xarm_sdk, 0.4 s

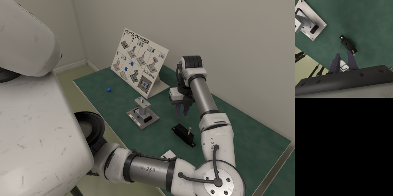R 628 6 152, 0 0 -100, 91 -42 0, 23. Base. Camera 231 -327 669, 42 62 -66, 83 -55 1
arm.set_servo_cartesian([627.8, 5.8, 152.4, -180.0, 0.0, 65.1])
arm.set_gripper_position(176)
base.move(0.0, 0.0, 0.0)

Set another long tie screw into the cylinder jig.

arm.set_servo_cartesian([637.3, -21.0, 146.3, -179.9, -0.1, 81.7])
arm.set_gripper_position(199)
base.move(-0.2, 0.2, 0.0)
